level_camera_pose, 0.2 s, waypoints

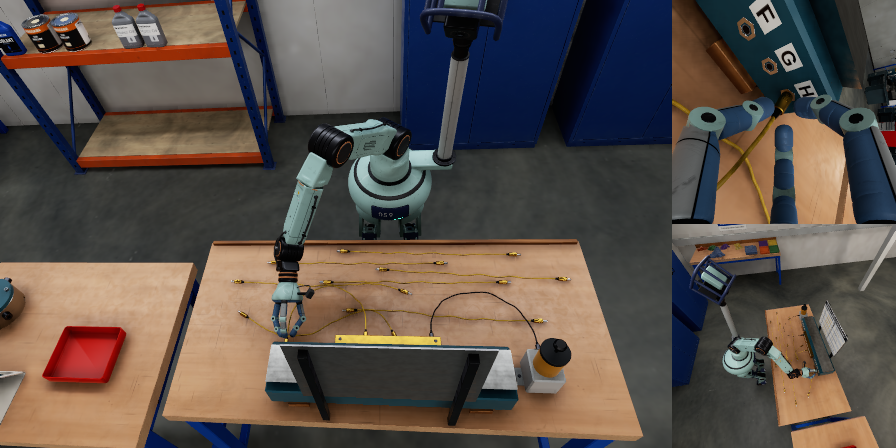R -269 1235 589, -6 47 -88, -88 -44 -18, 21, tips 0 -19 147, 16 9 147, -16 9 147. Base. Camera 1310, -8 78 62, 100 10 0
R433809397494547412412456482021t500500500i500500500m500500500 B500500500

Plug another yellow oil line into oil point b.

R433805400494547412412456482022
